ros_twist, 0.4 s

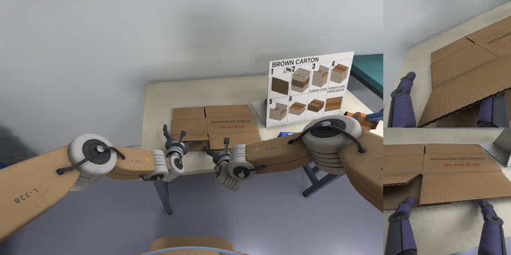R 492 -136 17, 79 -10 -61, -11 -99 3, 126, tips 0 -75 145, 0 74 147. L 570 47 36, 93 -8 -36, -19 -94 -29, 126, tips 0 75 146, 0 -74 147. Base. Head 0 50. Camera 93 -1 638, 64 0 -77, 0 -100 0

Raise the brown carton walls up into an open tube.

right_twist: {linear: {x: 0.000, y: 0.000, z: 0.000}, angular: {x: 0.00, y: 0.00, z: 0.00}}
right_gripper: {position: 0.126}
right_thumb: {thumb_x: 0.000, thumb_y: 0.001, thumb_z: 0.003}
right_index: {index_x: 0.000, index_y: 0.000, index_z: 0.000}
left_twist: {linear: {x: 0.027, y: 0.001, z: 0.009}, angular: {x: -0.04, y: -0.01, z: 0.02}}
left_gripper: {position: 0.126}
left_thumb: {thumb_x: 0.000, thumb_y: 0.002, thumb_z: -0.001}
left_index: {index_x: 0.000, index_y: 0.000, index_z: 0.000}
cmd_vel: {linear: {x: 0.000, y: 0.000}, angular: {z: 0.000}}
head: {pan: 0.00, tilt: 0.00}
